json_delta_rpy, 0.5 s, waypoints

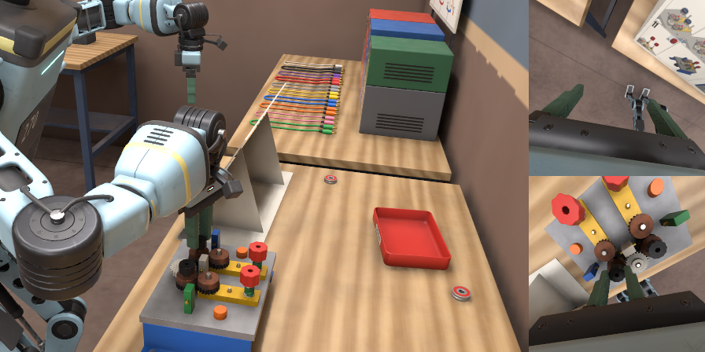R 429 -236 134, 0 0 -100, -61 -79 0, 26. L 412 381 209, 0 0 -100, 0 -100 0, 110. Base. Camera 426 -1023 654, 13 89 -45, 99 -12 6

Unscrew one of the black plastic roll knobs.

{"right": {"position": {"x": -0.3, "y": -0.9, "z": -0.1}, "rotation": {"roll": -0.1, "pitch": -0.1, "yaw": 59.6}, "grip": 0.00}, "left": {"position": {"x": 0.0, "y": -0.1, "z": -0.2}}, "base": {"forward": 0.1, "left": -0.1, "turn_left": 0.0}}
